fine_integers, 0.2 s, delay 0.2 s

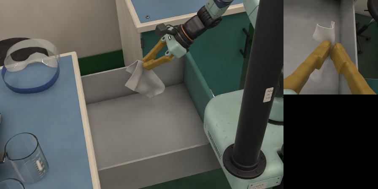R 353 249 198, 11 78 -62, 99 -11 4, 2. Camera -449 408 889, 70 -11 -71, -23 -97 -7
35332,24931,19826,-17784,-16309,-9087,206

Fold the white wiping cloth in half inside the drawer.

35569,24577,19680,-18805,-17219,-8730,547
